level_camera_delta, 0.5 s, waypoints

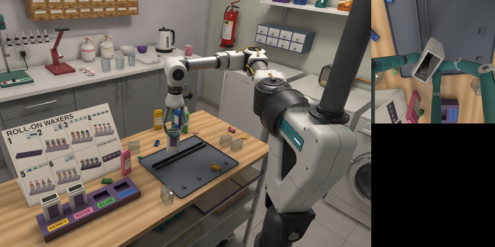R -17 638 1016, 0 100 0, 13 0 -99, 23, tips 0 -30 199, 5 11 196, -6 11 195. Base. Camera 811, 3 49 87, 100 -6 0

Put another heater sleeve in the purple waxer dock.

R425500397500467501485t500532490i489477492m511477492 B500500500
